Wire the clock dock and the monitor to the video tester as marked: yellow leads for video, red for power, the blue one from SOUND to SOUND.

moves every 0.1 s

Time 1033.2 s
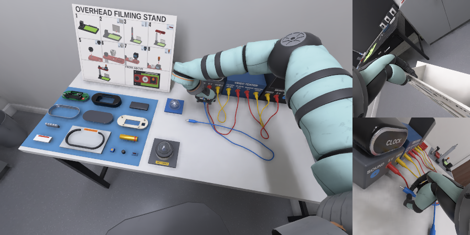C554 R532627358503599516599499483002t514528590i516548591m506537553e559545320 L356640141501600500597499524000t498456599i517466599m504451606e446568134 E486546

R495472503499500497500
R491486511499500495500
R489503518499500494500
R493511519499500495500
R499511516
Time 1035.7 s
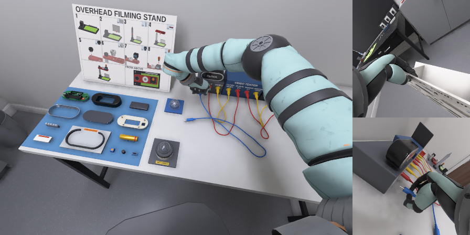C554 R528623367513598513598490481002t514528590i516548591m506538553e545548320 L356640141501600500597499524000t498456599i517465600m504450606e446568134 E486546

R502499505497511501500
R501499504
R502499504500501500500 Lt516486494m500510495
R502498504 L502498499
R502499504
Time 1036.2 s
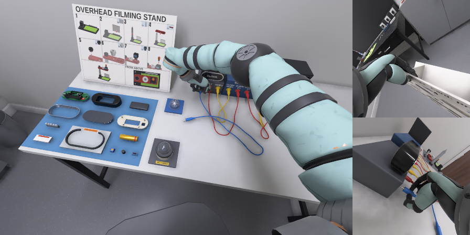C554 R528624370513599509595490471002t514528590i516548591m506538553e540551319 L356640141501600500597499524000t499456599i517465600m504450606e446568134 E486546

R502499504 Lt515486495
R502499504
R502499504
R502499504
hold
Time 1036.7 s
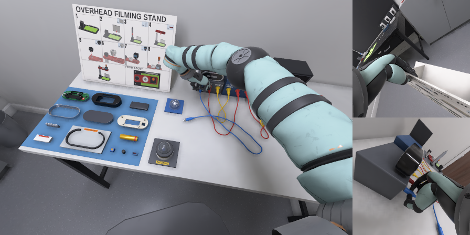C554 R529624372513599509595490472002t514528590i516548591m506538553e538553319 L356640141501600500597499524000t499456599i517465600m504450606e446568135 E486546

hold
hold
R502498503t502508497i501492497
R502498506t503513494i502488494
R502499507t504515492i503486491
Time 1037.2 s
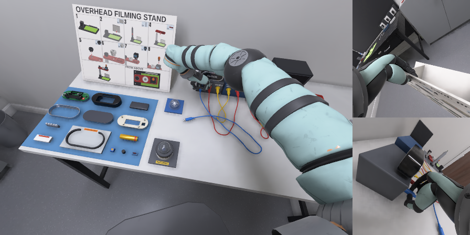C554 R529623374513599509595490471001t513529590i515548592m506538553e537554319 L356640141501600500597499524000t499456599i517465600m504450606e446568135 E486546

R503499508t504515492i503485490
R504499509
R503500509
hold
hold
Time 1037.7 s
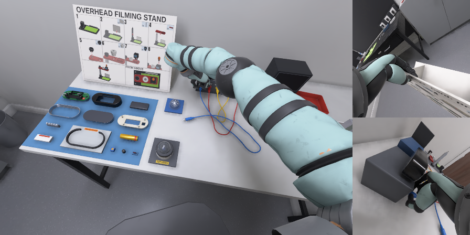C554 R529623377513599509595490471000t511530589i516548592m506538553e533558318 L356640142501600500597499524000t499456599i517465600m504450606e446568135 E486546

R502500503
R502500500
R502500498
R501499498
R501499498
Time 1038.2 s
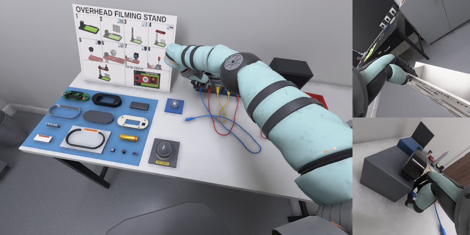C554 R529623375514599510595490472000t512530590i516548592m506538553e535555318 L356640141501600500597499524000t499456599i517465600m504450606e446568134 E486546

hold
hold
hold
hold
hold
Rt503507497i501492496
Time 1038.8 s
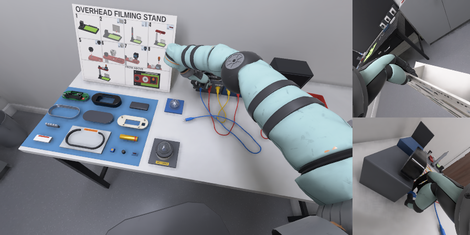C554 R529623375514599509595490472000t513530590i516548592m506538553e536555318 L356640141501600500597499524000t499456599i517465600m504450606e446568134 E486546

Rt500501500i500499500
Rt500499500i500501500
R501500499t500499500i500502500
Rt500498499i500502499
Rt500497500i500502499
Rt501492502i499507500m500499503
Rt501494501m500500505
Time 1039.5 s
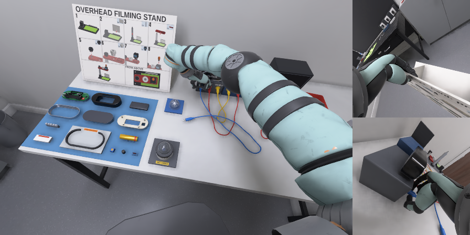C554 R529624375514599509595490472007t512525590i516552592m506537554e536555318 L356640141501600500597499524000t499456599i517465600m504450606e446568134 E486546

Rt502497500m500500505
Ri499501500m500500505
R501495497t501501500m499500504
R501490493m499500503
R502484490m500500502
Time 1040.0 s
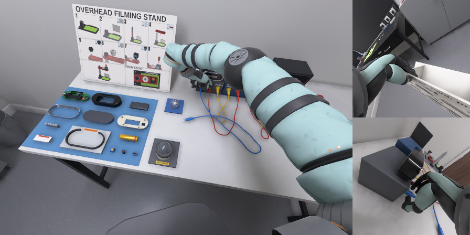C554 R529622374514599509595490472012t514522590i514556592m505537561e538552319 L356640141501600500597499524000t499456599i517465600m504450606e446568134 E486546

R504479488
R507474486
R511468483
R513465481
R515464480e528469496
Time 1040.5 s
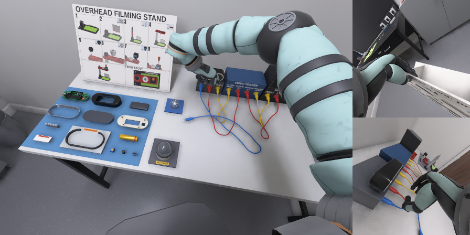C554 R532609366513599510595490472012t514522591i514556592m505537562e550535320 L356640141501600500597499524000t499456599i517465600m504450606e446568134 E486546

R516464480
R515465480
R511474484
R506487492
Lm500509496
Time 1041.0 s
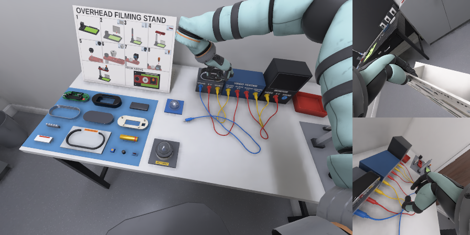C554 R538593357513599510595490472012t514522591i514556592m506537562e561523317 L356640142501600500597499524000t499456599i517465600m504450606e446569135 E486546

hold
hold
R501499499
R500501498500501502500
R498505496501502505500e503500500
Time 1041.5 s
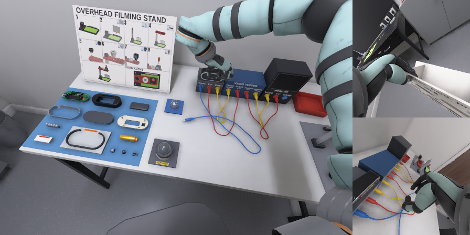C554 R538594357512599509595491471012t514522591i514556592m506537562e561523317 L356640141501600500597499524000t499456599i517464600m504449607e446569135 E486546

R495510494501503508500e504500500
R491514491501505511500e506500499
R487517487501509515500e508500499
R482519483501514519500e511500498
R477522478500519523500e513503499
